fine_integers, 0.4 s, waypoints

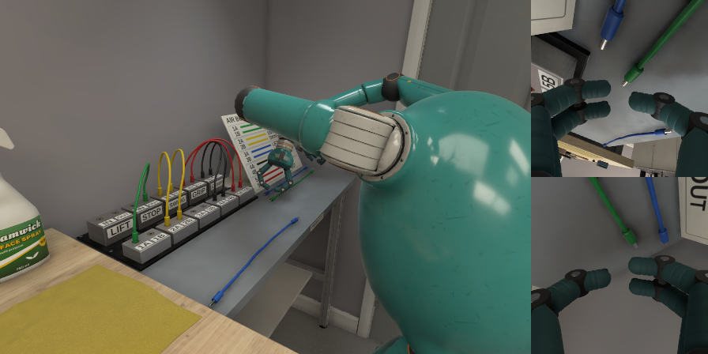R 629 -189 915, 25 -43 -87, 97 8 24, 16, tips 0 -17 130, 12 16 131, -12 16 130. L 484 132 887, -22 45 -86, -60 -76 -25, 16, tips 0 17 130, 12 -16 131, -12 -16 131. Base. Camera -301 645 1262, 80 -50 -33, -52 -85 3
62880,-18895,91515,18416,18779,-1851,1581,0,-1671,12994,1151,1609,13051,-1152,1631,13044,48364,13218,88724,-25902,8031,5008,1617,0,1735,12977,1152,-1593,13055,-1151,-1593,13081,0,0,0

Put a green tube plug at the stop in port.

67078,-18946,89367,17449,19341,-1616,1589,0,-1677,12993,1152,1582,13110,-1152,1683,13029,48366,13241,88718,-25972,8037,4996,1585,0,1757,12970,1151,-1568,13042,-1151,-1583,13088,2,15,2
